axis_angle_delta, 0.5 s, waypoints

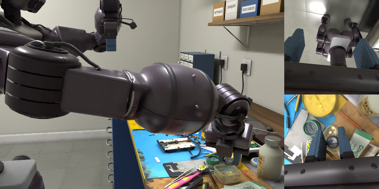R 826 -394 63, 32 39 -86, 77 -64 0, 25. L 555 165 302, 0 0 -100, 0 -100 0, 94. Camera 529 -917 346, 14 96 -23, 99 -15 0

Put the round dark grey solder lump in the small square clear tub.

right position: -0.1 0.0 -1.1; rotation: -0.81 -0.35 0.48 0.1; gripper: 1.9
left position: 0.0 0.0 0.0
